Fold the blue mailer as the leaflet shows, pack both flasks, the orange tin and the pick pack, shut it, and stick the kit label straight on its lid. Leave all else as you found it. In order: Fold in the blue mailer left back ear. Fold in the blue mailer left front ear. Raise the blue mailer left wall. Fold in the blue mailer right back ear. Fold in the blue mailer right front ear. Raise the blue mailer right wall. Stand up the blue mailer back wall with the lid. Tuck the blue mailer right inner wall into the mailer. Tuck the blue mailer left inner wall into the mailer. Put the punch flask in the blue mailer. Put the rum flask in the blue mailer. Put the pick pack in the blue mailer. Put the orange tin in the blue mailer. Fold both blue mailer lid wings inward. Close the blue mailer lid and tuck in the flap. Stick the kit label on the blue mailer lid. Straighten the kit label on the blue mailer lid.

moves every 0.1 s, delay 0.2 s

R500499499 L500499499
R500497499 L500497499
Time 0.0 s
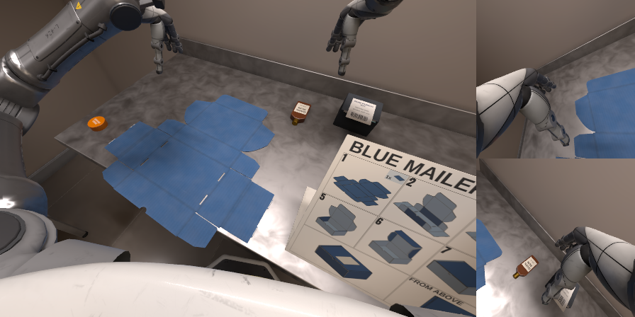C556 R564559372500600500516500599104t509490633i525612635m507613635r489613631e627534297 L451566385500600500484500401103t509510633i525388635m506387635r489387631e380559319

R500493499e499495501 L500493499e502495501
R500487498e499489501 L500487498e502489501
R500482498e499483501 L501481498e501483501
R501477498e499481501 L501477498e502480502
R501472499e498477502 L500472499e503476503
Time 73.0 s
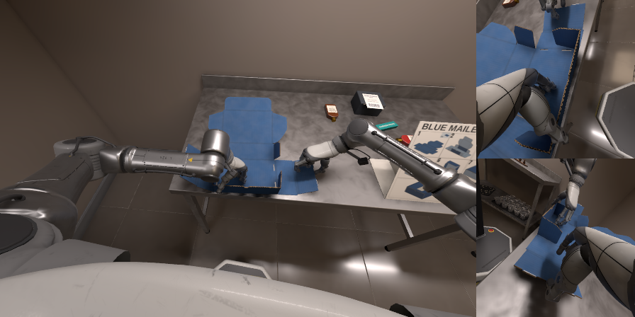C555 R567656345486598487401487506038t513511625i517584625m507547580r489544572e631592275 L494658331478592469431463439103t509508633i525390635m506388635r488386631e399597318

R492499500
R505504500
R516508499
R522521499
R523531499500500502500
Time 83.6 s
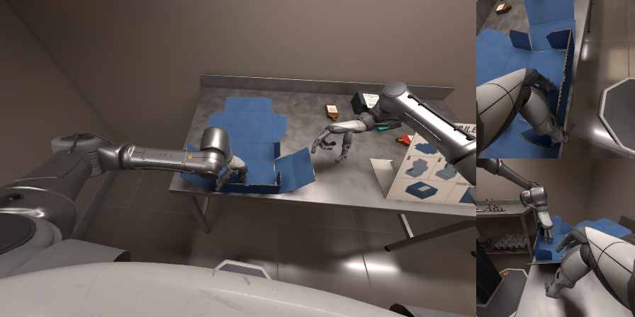C555 R578630346466578447408486537057t511505633i519602635m505555611r489542595e632580283 L494658331475592471425463446102t509507633i525389635m507389635r488386631e399595319

Rt499496499m501523501r502531503
Rm500507500r502515498
hold
Rt500499500
hold
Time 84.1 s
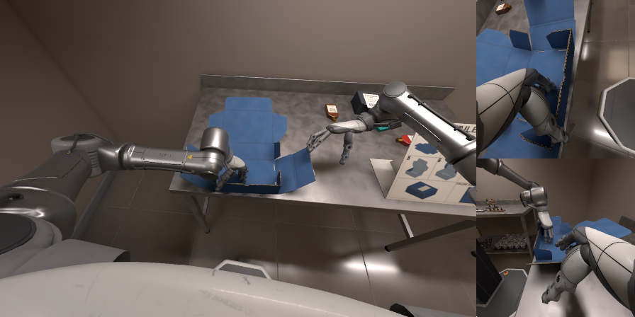C555 R578630346466578447408486537104t509491633i525612635m506612635r488610632e632580283 L494658331475592471425463446102t509507633i525389635m507389635r488386631e399595319

hold
Re494515498
Re489527496
Re486531496
Re484529497
Re482529499
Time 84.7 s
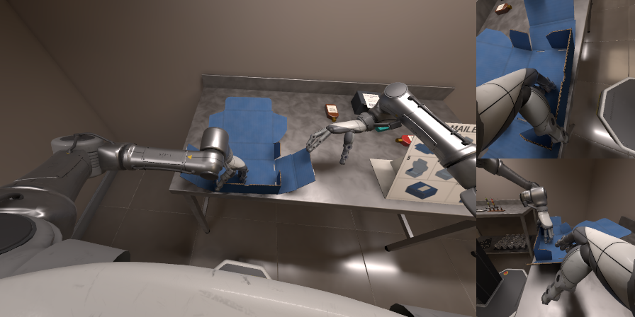C555 R578631346466578447408486537104t509490633i525612635m506613636r489613631e630586282 L494658331475592471425463446102t509507633i525389635m507388635r488386631e399595319

Re484522500
hold
hold
hold
hold
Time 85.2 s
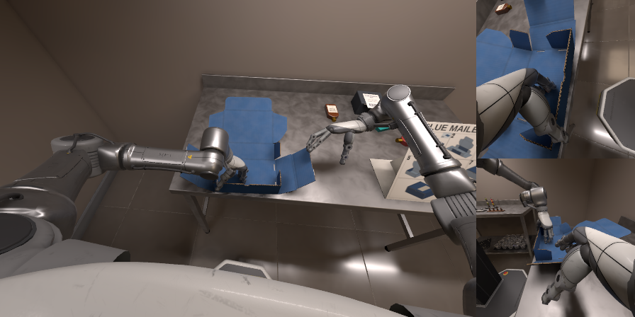C555 R578631346466578448408486538104t509490633i525612635m506613636r489613631e624598280 L494658331475592471425463446102t509507633i525389635m507388635r488386631e399595319

hold
R498506511497507502500 Lm501478496
R496512522494514504500
R496515527493517505500 Lm501478496
R496515527493517505500
R496515526493517505500
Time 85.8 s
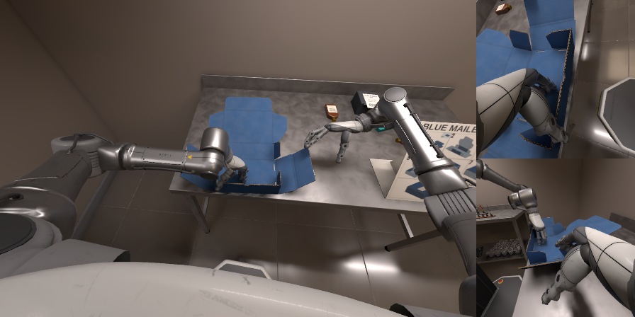C555 R577633352457574448414485549104t509490633i525612635m506613636r489613631e622598282 L494658331476592471425463446102t509507633i525389635m506389635r488386631e399595319

R497515525494517505500
R498515524494517505500
R498516524493518505500
R498517524493518504500
R499517523493518504500
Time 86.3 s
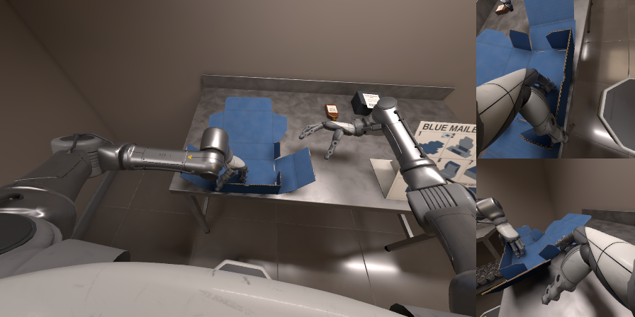C555 R574641366435562455435485574104t509490633i525612635m506613636r489613631e615601286 L494658331476593471425463446102t509507633i525389635m506388635r488386631e399595318

R499517522494518505500
R499518522494518505500
R499518521493517505500
R499517521493517504500
R499518520493518504500
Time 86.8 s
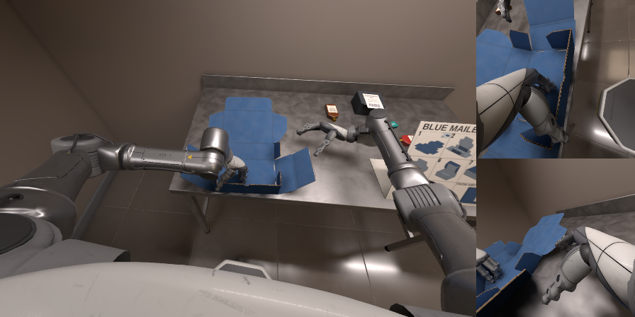C555 R573649378419550471462492592104t509490633i525612635m506613636r489613631e609604288 L494658331476593471425463446102t509507633i525389635m506388635r488386631e399595318

R496518517494517505500
R481514509498510507500
R464510502502503508500
R454509497504500508500
R455507494504498508500
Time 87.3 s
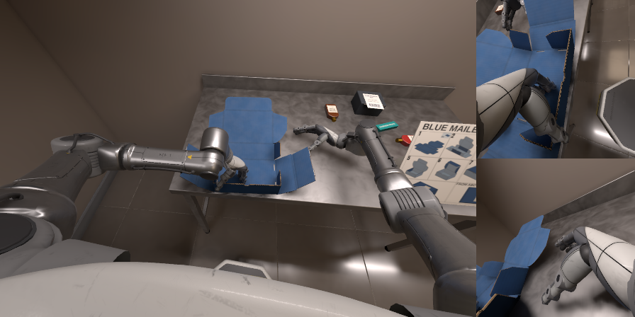C555 R568657386409539487485497599104t509490633i525612635m506613636r489613631e603609288 L494658331476592471425463446102t509507633i525389635m506389635r488386631e399595318

R468504486502494506500
R482500479500490503500e499501500
R491498475499487501500e505498500
R492497475498487501500e503498500
R489495483495490500500e501498502
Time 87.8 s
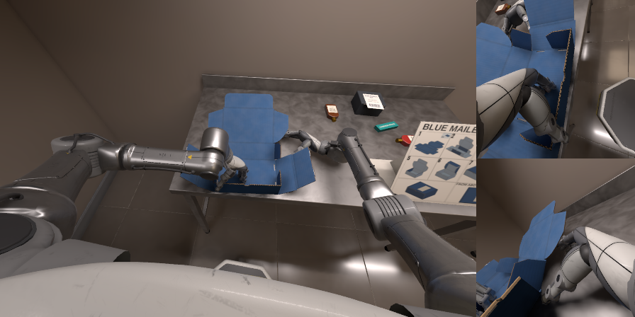C555 R551659379407531479475492596104t509490633i525612635m506613636r489613631e596615286 L494658331476593471425463446102t509507633i525389635m507388635r488386631e399595318

R487493492492492498500e500495506
R486493497490494497500i501501500e500493509
R486493497490495497500e500495506
R488492492493498498500e505502494
R489493483496500499500
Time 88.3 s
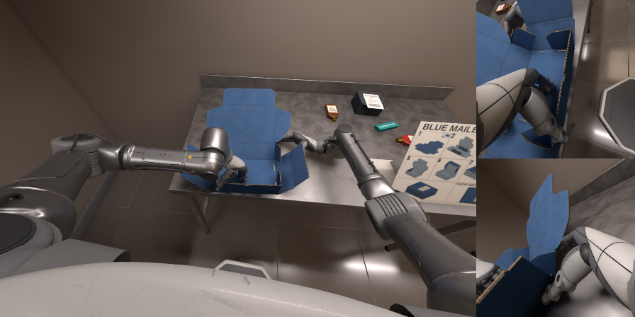C555 R545656372412528461461505592104t509490633i525612635m506613636r489613631e597614286 L494658331476593471425463446102t509507633i525389635m507388635r488386631e399595318

R492495474498502500500 Lm501477495
R494497468499504501500
R496498468499505501500
R496498471498505501500i500498501
R495497480495508499500i500496502
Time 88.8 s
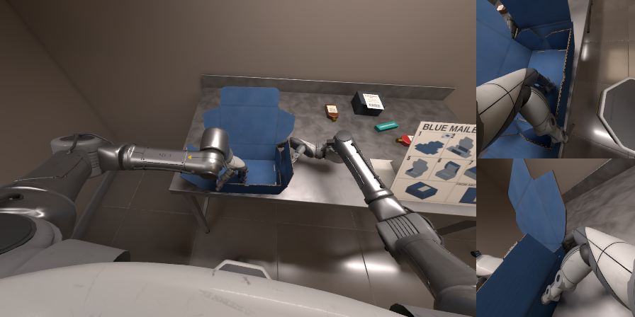C555 R541653361412527461463511592104t509490633i525615634m506613636r489613631e603620274 L494658331476592471425463446102t509507633i525389635m507389635r488386631e399595318

R494496490492510498500t500501500m500499500 Lm501477496
R494494499487508496500i499494502
R495492505483504495500i499495502m500497500
R496491507481503495500t500502500
R497491506482503496500t500503500i499496501m500497500r500498501
